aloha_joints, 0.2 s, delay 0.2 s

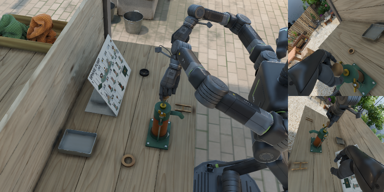R joints 98 73 -75 99 116 -73 -30, 449 -310 1102, 4 8 -100, 53 84 9, 10, tips 15 29 124, 15 64 126, 7 44 74, -9 40 66, -21 39 59. L joints 115 -4 -105 69 94 -113 140, 494 -2 1073, 0 0 -100, -26 -96 0, 35, tips 16 -12 124, 15 -81 125, 6 -44 74, -10 -40 66, -21 -39 60. Torso joints 293. Base. Camera 492 947 2000, 7 -70 -71, -99 -16 6
[2.012, -0.076, -1.835, 1.204, 1.649, -1.971, 2.445, 0.37, 0.016, -0.012, 0.124, 0.015, -0.081, 0.125, 0.006, -0.044, 0.074, -0.010, -0.040, 0.066, -0.021, -0.039, 0.060, 1.703, 1.277, -1.312, 1.735, 2.025, -1.271, -0.527, 0.10, 0.015, 0.029, 0.124, 0.015, 0.064, 0.126, 0.007, 0.044, 0.074, -0.009, 0.040, 0.066, -0.021, 0.039, 0.059, 0.293, 0.000, 0.000, 0.000]

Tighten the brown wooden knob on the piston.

[1.998, -0.077, -1.821, 1.200, 1.634, -1.985, 2.444, 0.36, 0.015, -0.012, 0.124, 0.014, -0.081, 0.125, 0.006, -0.043, 0.074, -0.010, -0.040, 0.066, -0.021, -0.039, 0.060, 1.701, 1.278, -1.313, 1.735, 2.026, -1.269, -0.529, 0.10, 0.015, 0.030, 0.125, 0.014, 0.064, 0.126, 0.007, 0.044, 0.074, -0.010, 0.040, 0.066, -0.021, 0.039, 0.059, 0.293, 0.000, 0.000, 0.000]
